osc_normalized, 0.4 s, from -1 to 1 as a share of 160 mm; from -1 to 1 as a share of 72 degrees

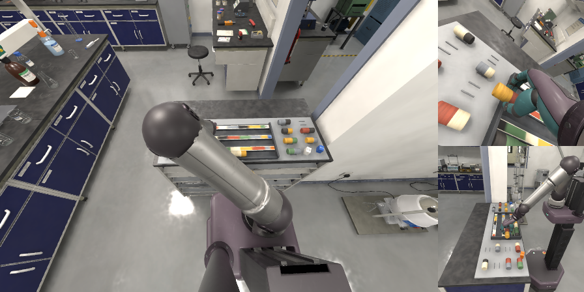R 495 203 103, 0 0 -100, 100 0 0, 29, tips 15 25 124, 23 69 125, 6 69 125, -10 42 56, -22 42 51. Base. Camera 9 153 796, 51 -2 -86, -4 -100 0

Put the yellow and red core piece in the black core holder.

[-0.189, -0.572, 0.000, 0.000, 0.000, 0.000, 0.69, 0.000, 0.000, 0.000, 0.000, 0.000, 0.000, 0.000, 0.000, 0.000, 0.000, 0.000, 0.000, 0.000, 0.000, 0.000, 0.000, 0.000, 0.000]
